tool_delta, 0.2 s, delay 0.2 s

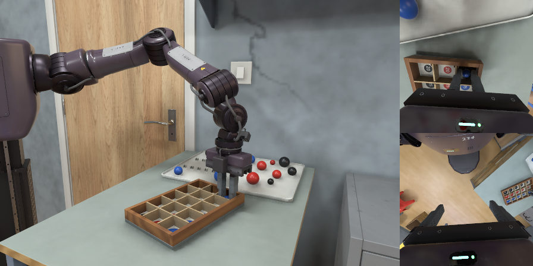R -493 -134 546, 0 100 0, 90 0 44, 110. L 73 307 664, 0 100 0, 75 0 -66, 22. Base. Camera 336, 0 21 98, 100 -1 0

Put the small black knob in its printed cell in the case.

R500500500500500500500 L500501485500500500500 B500500500
